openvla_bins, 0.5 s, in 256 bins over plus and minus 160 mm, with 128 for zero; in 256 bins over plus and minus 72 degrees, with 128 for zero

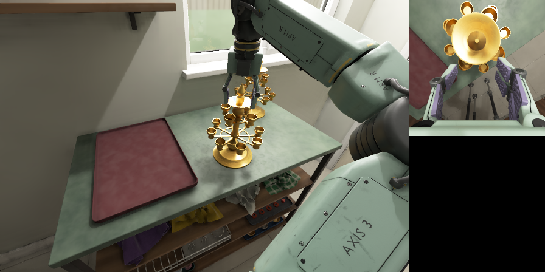R 110 -113 531, 4 70 71, 97 14 -20, 70. Base. Camera 520, 0 -79 -62

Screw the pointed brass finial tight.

112 173 69 138 130 126 148 128 128 128
